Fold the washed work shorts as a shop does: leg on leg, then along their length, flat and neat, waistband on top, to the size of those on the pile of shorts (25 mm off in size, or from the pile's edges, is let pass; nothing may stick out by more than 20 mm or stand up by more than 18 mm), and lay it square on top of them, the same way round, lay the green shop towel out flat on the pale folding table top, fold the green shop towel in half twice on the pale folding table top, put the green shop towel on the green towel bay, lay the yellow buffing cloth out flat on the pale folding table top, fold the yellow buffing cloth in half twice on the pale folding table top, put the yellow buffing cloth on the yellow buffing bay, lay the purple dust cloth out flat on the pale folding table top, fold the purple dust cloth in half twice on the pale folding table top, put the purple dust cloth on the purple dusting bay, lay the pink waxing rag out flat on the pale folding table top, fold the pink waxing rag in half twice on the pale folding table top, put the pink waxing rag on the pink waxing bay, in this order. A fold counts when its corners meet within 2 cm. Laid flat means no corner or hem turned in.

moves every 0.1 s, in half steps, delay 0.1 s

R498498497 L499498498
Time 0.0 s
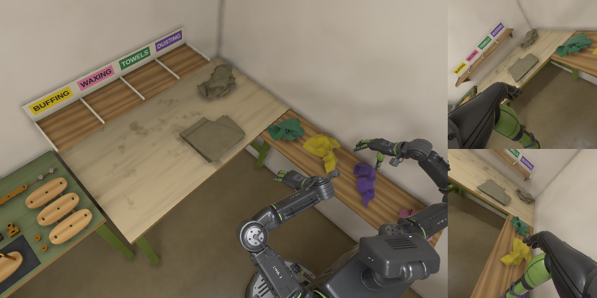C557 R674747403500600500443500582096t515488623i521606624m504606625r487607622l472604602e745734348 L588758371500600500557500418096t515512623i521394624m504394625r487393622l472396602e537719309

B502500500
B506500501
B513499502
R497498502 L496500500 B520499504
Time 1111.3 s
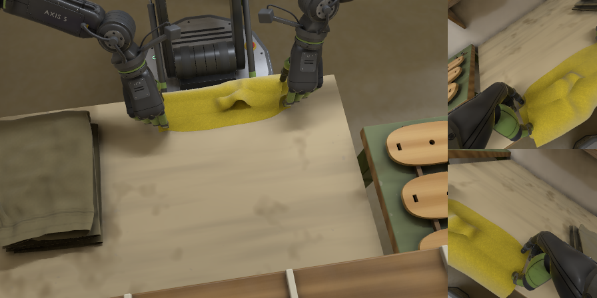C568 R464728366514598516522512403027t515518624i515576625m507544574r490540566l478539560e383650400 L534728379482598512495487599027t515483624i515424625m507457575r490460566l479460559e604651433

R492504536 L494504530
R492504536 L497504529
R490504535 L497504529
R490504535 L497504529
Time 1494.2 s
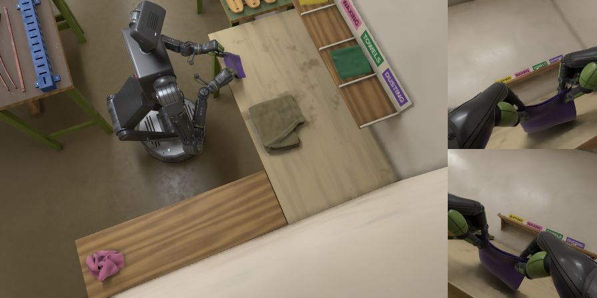C574 R522883477553558562556421527000t515537625i516552626m506545563r490543556l478542551e471885366 L512883502581557490442579482000t515461626i516445627m506455563r490458556l478458551e396893543

R540448516498500510500 L541448519494500508500
R538448515499502509500e564474523 L541446519494500508500
R535446513499502509500 L540444516494498508500
R533444509497502508500 L537442514497498508500
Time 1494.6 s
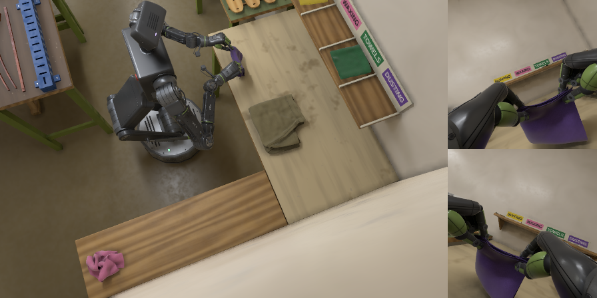C574 R530873481548563561562426527000t515537625i516552626m506545563r490543556l478542551e485881371 L521872506577562487436574479000t515461626i516445627m506455563r490457556l478458551e412889551

R531442507498502506500 L535442513498498506500
R533440509499502504500 L535442513498498503500
R536442511499502504500 L534444511497498505500
R534444511498500506500e547462523 L528446510e557466513
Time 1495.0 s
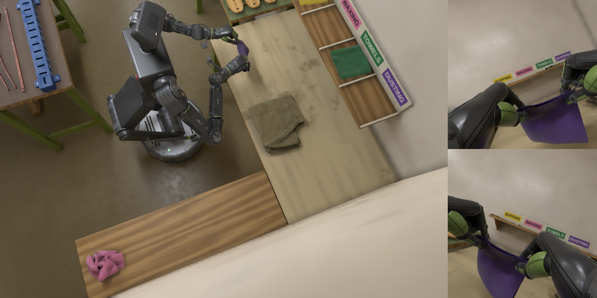C574 R538861483546566559566430527000t515537626i516552626m506545563r490543556l478542551e496875376 L529860508574566486433571476000t515461626i516445627m506455563r490457556l478458551e427884554

R526446511498500506500 L523450509498498503500
R519452511 L517458507498498503500
R513462509500502503500 L515464506498500503500
R508474506 L509476504
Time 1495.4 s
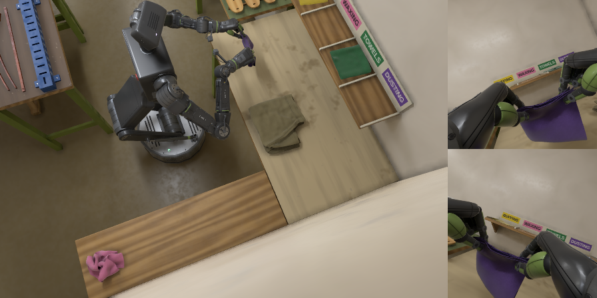C574 R544850485543569559569433528000t515537625i516552626m506545563r490543556l478542551e505868381 L535850510572568486431568474000t514461626i516445627m506455563r490457556l478458551e438878556

L503488502
hold
hold
hold
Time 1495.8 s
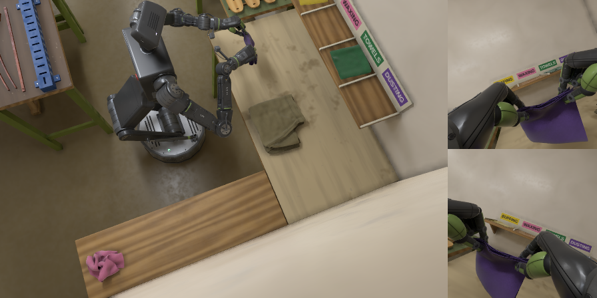C574 R546847486543569558570434527000t515537625i516552626m506545563r490543556l478542551e507866383 L536847511571568486431567474000t514461626i516445627m506455563r490457556l478458551e440876556

hold
hold
R496496499 L496498499
hold
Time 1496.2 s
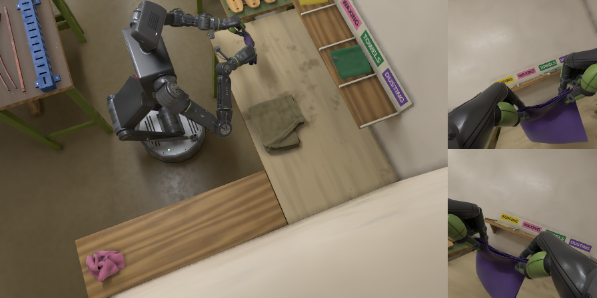C574 R546847486543569558570434527000t515537625i516552626m506545563r490543556l478542551e507866383 L536847511572568485431567474000t514461626i516445627m506455563r490457556l478458551e440876556

hold
hold
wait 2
R497492500e503490500 L498492499e501494498
R497480500e503476500 L497478498e501480498
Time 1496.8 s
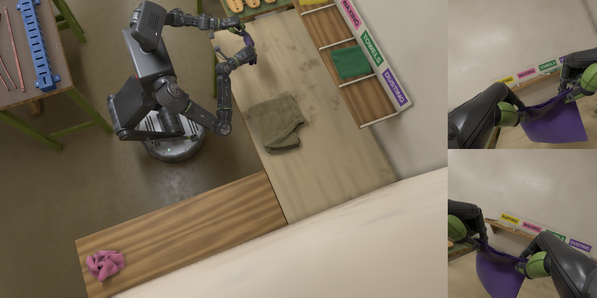C574 R545847486543569558570433527000t515537625i516552626m506545563r490543556l478542551e507866383 L536847511572568485431567474000t514461626i516445627m506455563r490457556l478458551e440876556

R498464499e501462498 L496462499e500464500
R498450499e502454501 L497450500e504454501
R498444499e505452503 L497446500e507452500
R497452500e503458502 L498452499e506458499
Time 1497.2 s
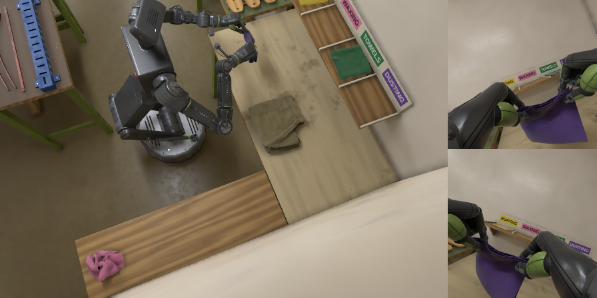C574 R545839486543569558570433527000t515537625i516552626m506545563r490543556l478542551e508857383 L536839511572568486431567474000t514461626i516445627m506455563r490457556l478458551e441867556

R497456500e502460501 L498456499e503460500
R497458500e500462500 L497460500e500460500
R498460499e498462499 L497460500e498460499
R498462499e498462499 L497462500e498460499
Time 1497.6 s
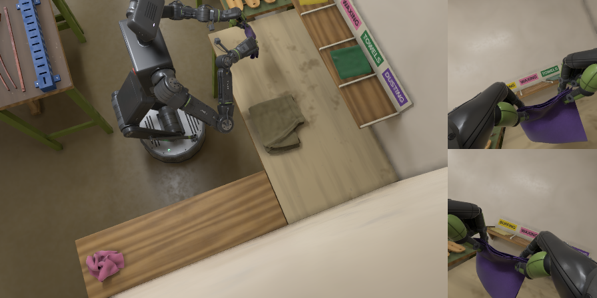C574 R545830486543569558570433527000t515537625i516552626m506545563r490543556l478542551e508850383 L536831511571568485431567474000t514461626i516445627m506455563r490457556l478458551e442860556

R498468499e497464498 L497466500e496464499
R497480500e495474497 L497480500e494476498
hold
hold
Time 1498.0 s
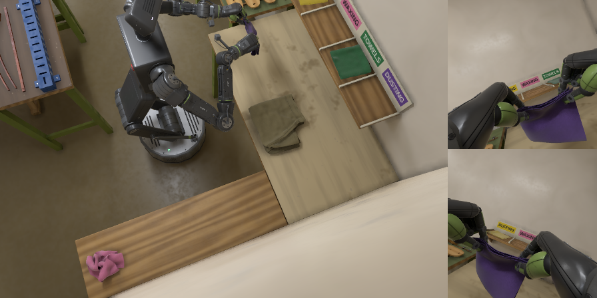C574 R545824486543569558570433527000t515537625i516552626m506545563r490543556l478542551e507843383 L536824511572568486431567474000t514461626i516445627m506455563r490457556l478458551e440853556

hold
hold
L498496499
hold
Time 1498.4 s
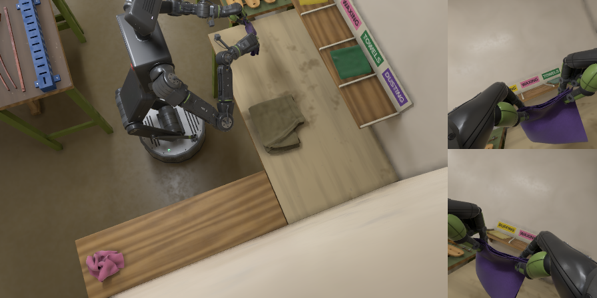C574 R545824486543569558570434527000t515537625i516552626m506545563r490543556l478542551e507843383 L536825511571568486431567474000t514461626i516445627m506455563r490457556l478458551e440853556

hold
hold
B503497499
B508490497
B515482496
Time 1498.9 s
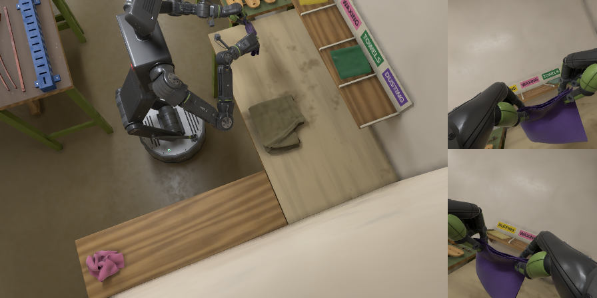C574 R545824486543569558570433527000t515537625i516552626m506545563r490543556l478542551e507843382 L536824511572568485431567474000t514461626i516445627m506455563r490457556l478458551e441853556

B521475494
B527469492
B532463490
R500498497 B536457489
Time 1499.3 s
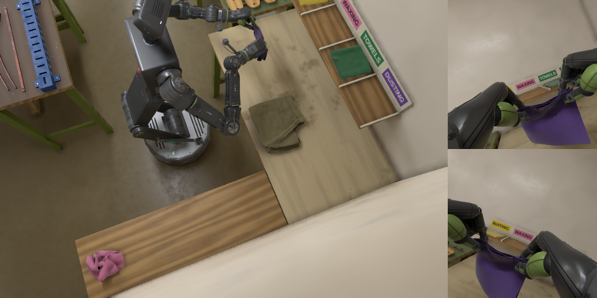C574 R558824477544569557570433526000t515537625i516552626m506545563r490543556l478542551e517843374 L549824502571568484430567475000t514461626i516445627m506455563r490457556l478458551e455853549

B539453487
B541451487
B543449486
B544447486
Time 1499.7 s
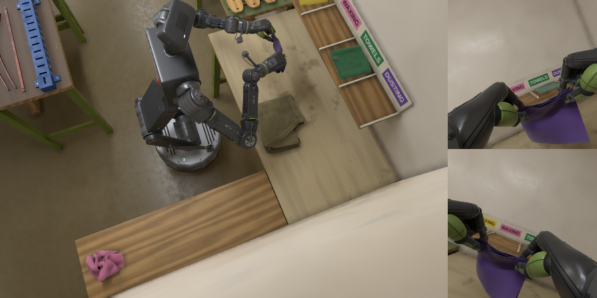C574 R581824459546569556571434523000t515537625i516552626m506545563r490543556l478542551e537843358 L573824484571568481429567478000t514461626i516445627m506455563r490457556l478458551e480853535

B545447486
B543449487
B540452488
B537455488
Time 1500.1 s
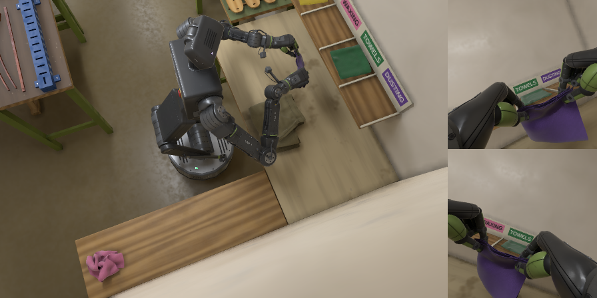C574 R607824438549569554572434520000t515537625i516552626m506545563r490543556l478542551e559843338 L601825463570569479428567481000t514461626i516445627m506455563r490457556l478458551e509853517

B534459489
B529466491
B524473493
B518479494
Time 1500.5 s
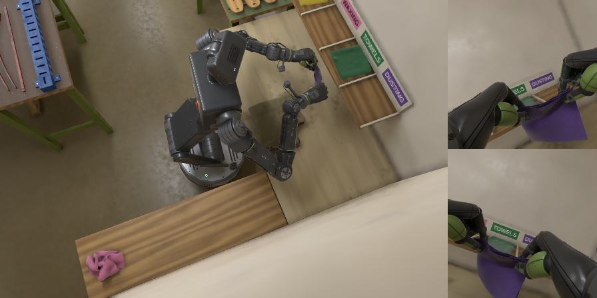C574 R627824419550569552573434518000t515537625i516552626m506545563r490543556l478542551e575843322 L621825445569569477428567483000t514461626i516445627m506455563r490457556l478458551e531853503

B512486496
B506493499
hold
hold
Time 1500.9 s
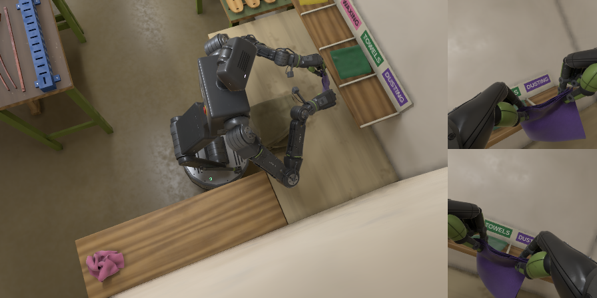C574 R634824413551569552573434517000t515537625i516552626m506545563r490543556l478542551e581843317 L628825439569568476428567484000t514461626i516445627m506455563r490457556l478458551e539853498

hold
hold
hold
hold
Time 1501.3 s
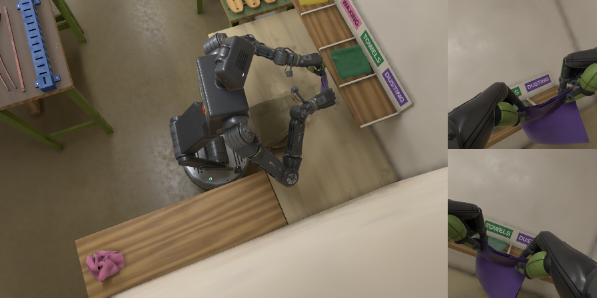C574 R633824414551569552573433517000t515537625i516552626m506545563r490543556l478542551e581843316 L628824440569568476428567484000t514461626i516445627m506455563r490457556l478458551e539853497

hold
hold
hold
hold
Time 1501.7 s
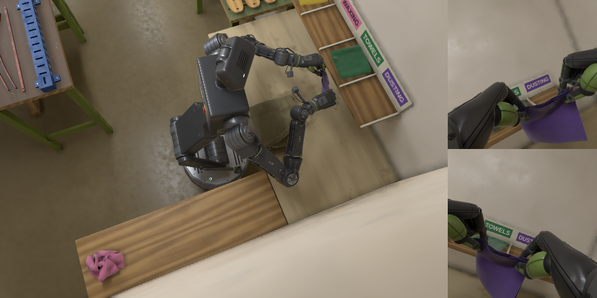C574 R633824414551569552573433517000t515537625i516552626m506545563r490543556l478542551e581843316 L628824439569568476428567484000t514461626i516445627m506455563r490457556l478458551e539853497

hold
hold
hold
hold
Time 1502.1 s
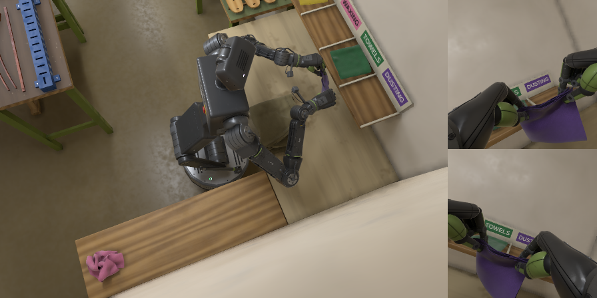C574 R634824414551569552573434517000t515537625i516552626m506545563r490543556l478542551e581843316 L628824439569568476428567484000t514461626i516445627m506455563r490457556l478458551e539853497

R501486491 L501486491
R509474480501498498500 L507474480500498500500
R515462469501496496500 L515462469500496500500
R520454461501496496500 L519452462500496500500
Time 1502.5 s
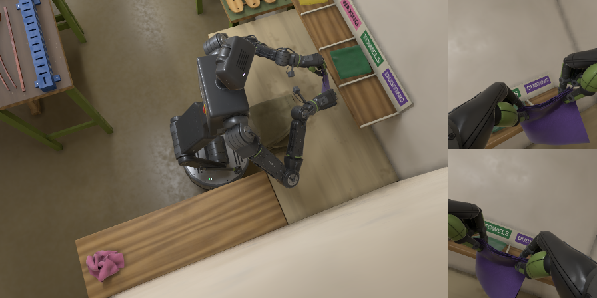C574 R635822412551568552572433517000t515537625i516552626m506545563r490543556l478542551e581841315 L629822438569568476428567483000t514461626i516445627m506455563r490457556l478458551e542852495

R525450457502496494500 L523446457500496500500
R530450457502494494500 L524448458500494500500e559464454
R532456461502494494500 L525456461500494500500e553456466
R536464466502494494500 L527464465500494500500e548452477
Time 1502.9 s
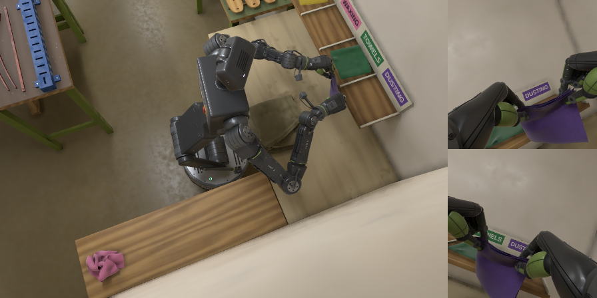C574 R641812403552566554569430519000t515537625i516552626m506545563r490543556l478542551e581833306 L634812429570569478428567481000t514461626i516445627m506455563r490457556l478458551e555846485

R540476472502496494500 L531474470500494500500
R543482477503496495500 L537480475499496502500
R553486484502496497500 L547486479498496503500
R563486490501496496500 L557486481498496503500
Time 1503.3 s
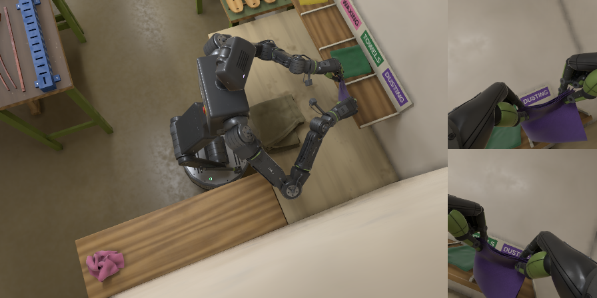C574 R650806396552563557566427520000t515537625i516552626m506545563r490543556l478542551e580828301 L642806422570569481428566478000t514461626i516445627m506455563r490457556l478458551e564838479

R571486493501496496500 L561486486498496503500e526464470
R575488494502494494500 L565484492498494503500
R574490498 L567486498499494502500
R567494506501496496500 L567490503499496502500
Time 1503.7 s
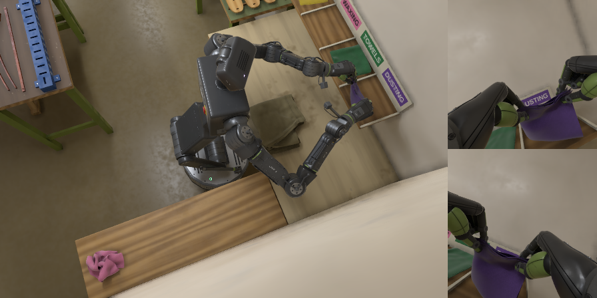C574 R665804394552561560562425522000t515537625i516552626m506545563r490543556l478542551e583823303 L656804418568571483427563474000t514461626i516445627m506455563r490457556l478458551e569831472

R563496515502496494500 L561494511499498502500
R561500521e531474536 L556498517499498502500
R558502526 L554502524499498502500e512466496
R555500526501500498500 L555504526499500502500e511456508
